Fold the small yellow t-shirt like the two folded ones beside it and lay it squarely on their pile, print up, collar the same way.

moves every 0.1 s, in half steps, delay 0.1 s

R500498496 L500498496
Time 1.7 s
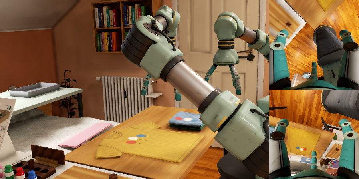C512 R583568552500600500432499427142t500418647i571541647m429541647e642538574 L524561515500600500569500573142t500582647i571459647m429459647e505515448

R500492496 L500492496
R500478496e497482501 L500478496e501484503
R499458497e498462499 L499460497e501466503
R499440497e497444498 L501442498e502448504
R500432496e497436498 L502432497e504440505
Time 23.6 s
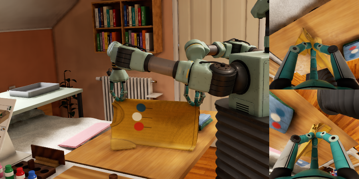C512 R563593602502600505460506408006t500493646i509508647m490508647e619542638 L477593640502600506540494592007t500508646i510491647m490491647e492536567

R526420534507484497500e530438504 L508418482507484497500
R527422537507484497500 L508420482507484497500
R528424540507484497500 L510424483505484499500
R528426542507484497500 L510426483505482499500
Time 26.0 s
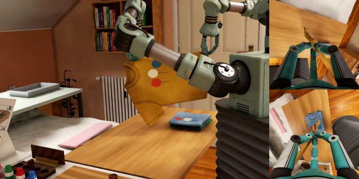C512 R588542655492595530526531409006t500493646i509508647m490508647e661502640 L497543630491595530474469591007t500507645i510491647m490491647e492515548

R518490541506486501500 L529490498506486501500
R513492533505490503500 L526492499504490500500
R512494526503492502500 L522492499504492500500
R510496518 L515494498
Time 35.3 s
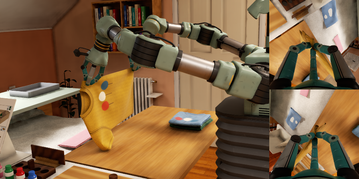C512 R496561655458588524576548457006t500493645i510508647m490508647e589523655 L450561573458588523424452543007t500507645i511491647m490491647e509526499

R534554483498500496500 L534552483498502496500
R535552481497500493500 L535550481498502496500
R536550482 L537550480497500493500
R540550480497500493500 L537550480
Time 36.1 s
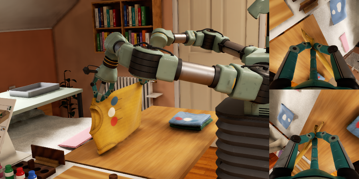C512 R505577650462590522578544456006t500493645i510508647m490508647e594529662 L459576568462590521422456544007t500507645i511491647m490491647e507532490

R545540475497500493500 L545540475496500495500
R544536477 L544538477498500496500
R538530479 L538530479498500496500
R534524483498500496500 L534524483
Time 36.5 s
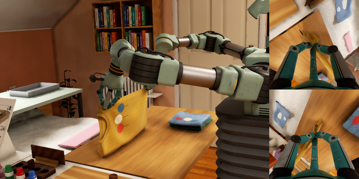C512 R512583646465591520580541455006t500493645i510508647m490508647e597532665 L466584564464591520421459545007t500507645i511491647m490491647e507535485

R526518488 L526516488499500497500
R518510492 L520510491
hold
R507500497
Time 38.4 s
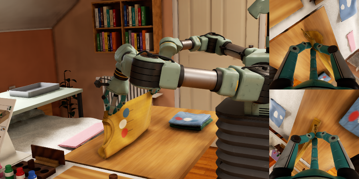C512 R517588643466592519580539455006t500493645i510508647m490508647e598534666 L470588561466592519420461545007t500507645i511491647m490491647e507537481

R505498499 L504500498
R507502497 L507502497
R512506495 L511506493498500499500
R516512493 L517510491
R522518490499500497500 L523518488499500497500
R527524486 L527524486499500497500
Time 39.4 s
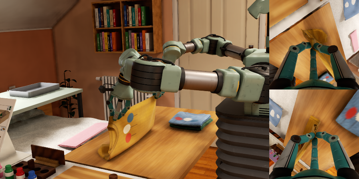C512 R523594640468593518581537454006t500493645i510508647m490508647e601537669 L477594558468593518419463546007t500507645i511491647m490491647e508541477

R547544476 L547544476497500493500
R547544476497500493500 L545546475
R547546476 L545544475497500493500
R545546475496500495500 L545546475
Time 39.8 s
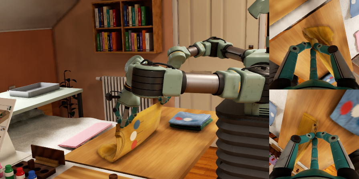C512 R529600636470594517582534454006t500493645i510508647m490508647e602540670 L482600555470594517418466546007t500507645i511491647m490491647e508543475

R545546475496500495500 L547546476497500493500
R545546475496500495500 L545546475
R545546475497500493500 L545546475497500493500
R545548475 L545546475
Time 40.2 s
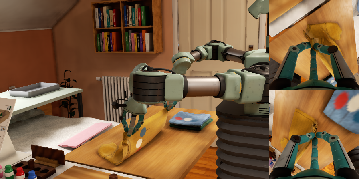C512 R535608633473595515583531453006t500494645i510508647m490508647e603544671 L489608551473595515417469547007t500507645i511491647m490491647e508547471

R545546475499500495500 L545546475496500495500
R545546475498500496500 L545546475496500495500
R547546476496500495500 L545546475497500493500
R547546476496500495500 L545546475
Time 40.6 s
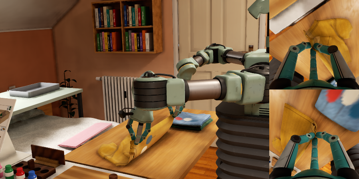C512 R543616628476596514584528453006t500494645i510508647m490508647e603550672 L497616547475596513416472547007t500507645i511491647m490491647e509552468

R547546476496500495500 L547544476499500495500
R546544474497500493500 L547544476498500496500
R548542475 L548542475496500495500
R548542475497500493500 L548542475496500495500
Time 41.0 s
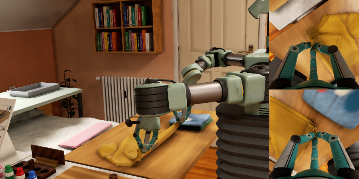C512 R549623625478597512584525452006t500494645i510508647m490508647e604554673 L502623543478597513416474547007t500507645i511491647m490491647e509555467

R548540475 L548540475497500493500
R547538476496500495500 L548538475
R544534477 L544534477498500496500
R540528480 L538528479
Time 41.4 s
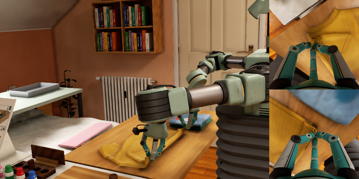C512 R556629621481597511585522452006t500494645i510509647m490508647e604558673 L510630539481597511415478548007t500507645i511491647m490491647e510559465

R535522481 L534522483499500497500
R528516484 L528516484
R521510489 L523510488
R516506493 L517506491
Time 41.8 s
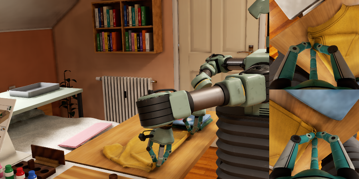C512 R562634618481598510585521452006t500494645i510509647m490508647e604563673 L515634536482598510415479548007t500507645i511491647m490491647e511562463

R509502496
hold
hold
R503498499
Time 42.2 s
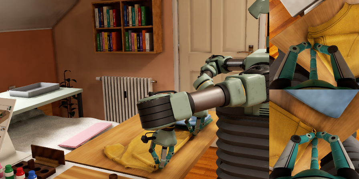C512 R563635617482598510585521452006t500494645i510509647m490508647e604563673 L517635535482598511415479548007t500507645i511491647m490491647e511563462

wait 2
Lt500508499
hold
Lt500509500
Lt500513501
Lt500514502
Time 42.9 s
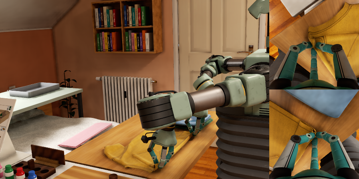C512 R563635617482598510585521452006t500494645i510509647m490508647e604563673 L517635535482598510415479548010t500514644i510493647m490493647e511563462

Lt500515502
Lt500513501
hold
hold
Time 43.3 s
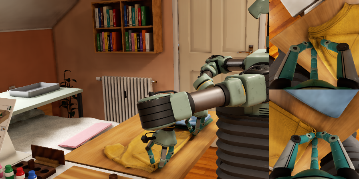C512 R563635617482598510585521452006t500494645i510509647m490508647e604563673 L517635535482598510415479548021t500531647i510494647m490494647e511563462

hold
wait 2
Rt500491500
Rt500492499
Rt500492499
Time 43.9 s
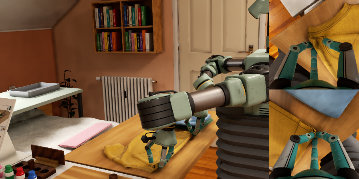C512 R563635617482598510585521452007t500490645i510507647m489507647e604563673 L517635535482598511415479548024t500536647i510494647m490494647e511563462

Rt500488501
Rt500486501
Rt500486502
Rt500486501
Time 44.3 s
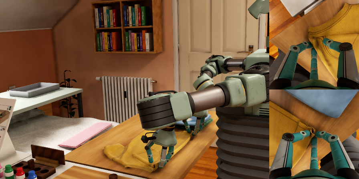C512 R563635617482598510585521452016t500476646i510506647m490506647e604563673 L517635535482598511415479548024t500536647i510494647m490494647e511563462

hold
hold
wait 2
R505492499501500498500 L504492498e499490506
R509486496499500497500 L507486497498500499500
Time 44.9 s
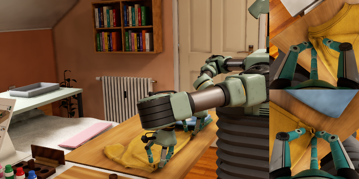C512 R563635617482598510585521452024t500464647i510506647m490506647e604563673 L517635535482598511415479548024t500536647i510494647m490494647e511563462

R510474494498500496500 L510474494498500496500
R510464494497500493500 L511464497496500495500
R497452501495500492500 L500452504495500492500
R480444509496500491500 L483444518495500492500
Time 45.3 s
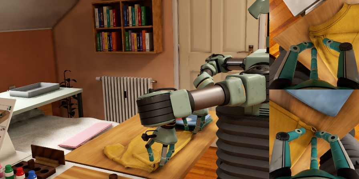C512 R564631617484598509586519452024t500464647i510506646m490506647e604560673 L518631535484598509414481548024t500536647i510494647m490494647e511559463

R457446521495500492500 L458444536496500491500
R441454528494500490500 L439452548494500490500
R431468534 L430468556
R427480536495500492500 L426480558495500492500
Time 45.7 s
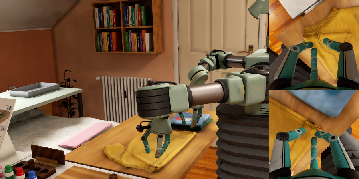C512 R558624619489599507586513451024t500464647i510506646m490506647e604555673 L512624540489599506414487549024t500536647i510494647m490494647e509554468

R425488539496500495500 L425488560497500493500
R424492538496500495500 L422492561496500495500
R424494541496500495500 L419492561498500496500
R423496543499500495500 L419494561498500496500
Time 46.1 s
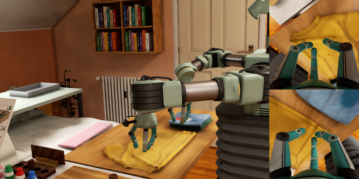C512 R548622625492600504587509451024t500464647i510506646m490506647e601554671 L501622548492600504413491549024t500536647i510494647m490494647e507553475

R423496543499500495500 L419494561498500496500
R423496543498500496500 L419496561498500496500
R425498539498500496500 L420498560496500495500
R428500539498500496500 L422500556498500496500
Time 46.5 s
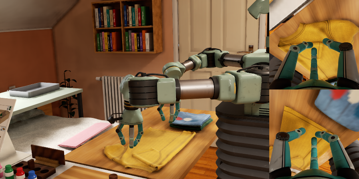C512 R536622631496600503587505451024t500464647i510506646m490506647e596553668 L488622557495600503413494549024t500536647i510494647m490494647e505553487

R433510535498500496500 L429510553499500495500
R441520533498500496500 L435520547498500496500
R451528527498500496500 L445528537498500496500
R462528521 L457528530
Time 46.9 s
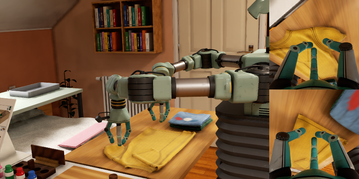C512 R524624638498600501587502451024t500464647i510506646m490506647e589555662 L475624567499600501413499549024t500536647i510494647m490494647e504554503

R472522516499500497500 L469522521
R482514510 L480514514500500500500
hold
R497502501 L498502503
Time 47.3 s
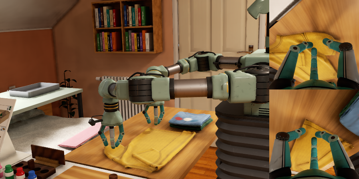C512 R519628640500600500587500451024t500464647i510506646m490506647e586557660 L470628570500600500413500549024t500536647i510494647m490494647e505557509

hold
hold
hold
R503500499 L503500499
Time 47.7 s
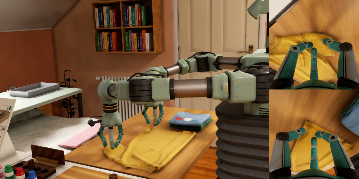C512 R518628640500600500587500451024t500464647i510506646m490506647e586557659 L470628571500600500413500549024t500536647i510494647m490494647e505557510

R504504498 L504502498
R505512496 L504510498
R505518496 L507518497
R505526496 L507526497
R505530496 L507530497
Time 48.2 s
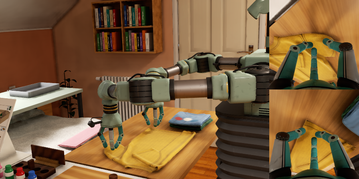C512 R519630640500600500587500451024t500464647i510506646m490506647e586558659 L470630571500600500413500549024t500536647i510494647m490494647e505558510

R505530496 L504530498
R504528498 L504528498
R501522498 L503520499
R501514498 L503514499
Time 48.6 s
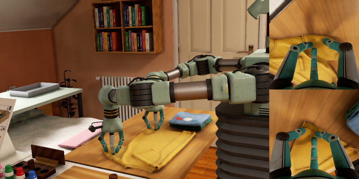C512 R519635640500600500587500451024t500464647i510506646m490506647e585561659 L470635570500600500413500549024t500536647i510494647m490494647e505561510

R503508499 L503508499
hold
hold
hold
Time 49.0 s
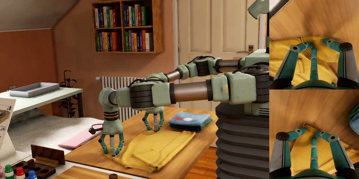C512 R519636640500600500587500451023t500464647i510506646m490506646e585562659 L470637570500600500413500549024t500536646i510494646m490494646e505562510

Rt500509502
Rt500511501
Rt500512501
Rt500514498
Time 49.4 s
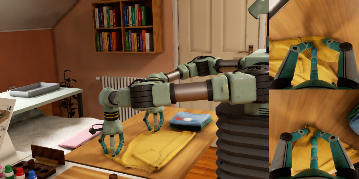C512 R519636640500600500587501451018t500472648i510506646m490506646e585562659 L470637570500600500413500549024t500536646i510494646m490494646e505562510

Rt500515497
Rt500515496
Rt500515496
Rt500515495
